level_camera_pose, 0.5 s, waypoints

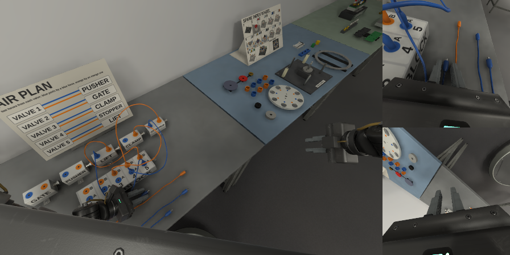R 399 503 296, -22 87 45, -7 45 -89, 22. L -198 735 201, 64 57 51, 62 0 -79, 22. Base. Camera 751, 0 81 59, 100 0 0
R600626324478587545493545411022 L451684300564557551562500421022 B500500500

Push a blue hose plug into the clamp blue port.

L453682297564557551562500421000
